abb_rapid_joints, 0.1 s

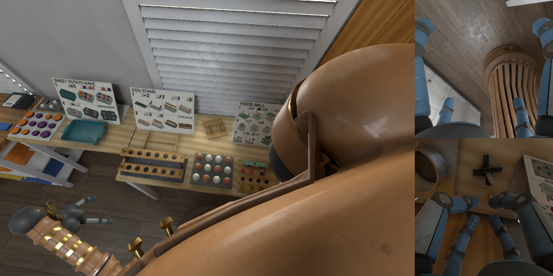R joints 85 38 -6 65 4 -104 -98, 184 -941 172, 0 5 -100, 95 31 1, 32, tips 0 -26 179, 25 0 178, 0 26 179, -26 0 179. L joints -3 -6 27 118 3 -113 127, 435 416 132, 0 0 -100, 86 -50 0, 195, tips 0 110 179, 110 0 179, 0 -110 179, -110 0 179. Torso joints 563. Base. Camera 88 -42 991, 42 -28 -86, -56 -83 0
T_ROB_R: MoveAbsJ [84.9,37.6,-5.6,64.6,4.0,-104.5,-97.9], vmax, fine, tool0;
T_ROB_R: g_MoveTo 32.5;
T_ROB_R: Set_thumb [0.0,-26.2,178.9];
T_ROB_R: Set_index [25.4,-0.5,178.3];
T_ROB_R: Set_middle [0.3,25.9,178.9];
T_ROB_R: Set_ring [-25.7,0.2,178.8];
T_ROB_L: MoveAbsJ [-2.6,-6.0,27.2,118.2,3.2,-113.0,126.6], vmax, fine, tool0;
T_ROB_L: g_MoveTo 195.4;
T_ROB_L: Set_thumb [0.0,109.8,178.8];
T_ROB_L: Set_index [109.8,0.0,178.8];
T_ROB_L: Set_middle [0.0,-109.8,178.8];
T_ROB_L: Set_ring [-109.8,0.0,178.8];
Set_torso [562.7];
Set_base [0.0,0.0,0.0];

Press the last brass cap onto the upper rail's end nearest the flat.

T_ROB_R: MoveAbsJ [82.6,40.4,-5.6,57.1,4.3,-100.2,-95.9], vmax, fine, tool0;
T_ROB_R: g_MoveTo 31.8;
T_ROB_R: Set_thumb [0.0,-25.8,178.8];
T_ROB_R: Set_index [25.3,-0.5,178.5];
T_ROB_R: Set_middle [0.4,25.8,178.8];
T_ROB_R: Set_ring [-26.0,0.3,178.9];
T_ROB_L: MoveAbsJ [-2.6,-6.1,27.2,118.4,3.2,-113.0,126.6], vmax, fine, tool0;
Set_base [0.0,0.1,0.0];
